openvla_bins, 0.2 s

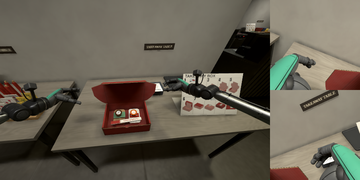R 187 -19 588, -84 24 50, 27 -61 75, 40, tips 15 19 124, 24 74 125, 6 74 125, -10 40 66, -21 39 60. L -318 33 531, 76 13 63, 47 56 -68, 96, tips 15 12 123, 24 -105 125, 6 -106 125, -10 -40 66, -22 -39 60. Base. Head -5 35. Camera 1366, 1 -78 -63

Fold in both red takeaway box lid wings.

121 128 134 128 128 128 111 128 128 128 128 128 128 128 128 128 128 128 128 128 128 128 132 123 135 128 128 128 251 127 128 129 128 129 129 128 129 128 128 127 128 128 127 127 128 128 128 128 128
